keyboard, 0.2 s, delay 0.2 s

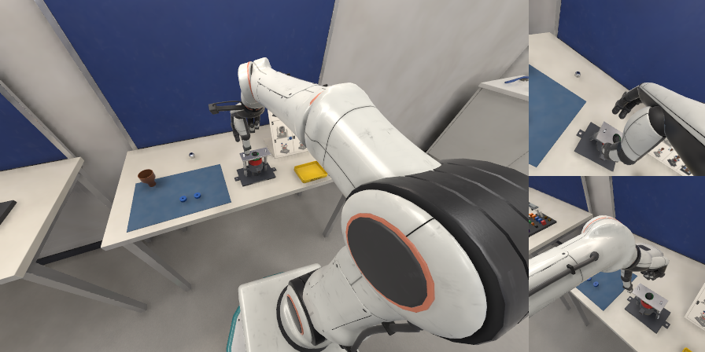R -81 399 566, 0 100 0, -34 0 94, 72, tips 21 20 177, 34 113 178, 9 113 178, -14 57 93, -30 55 85. Camera 592, 0 72 70, 100 0 0

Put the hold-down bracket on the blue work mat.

> d9 f11 w5 z6
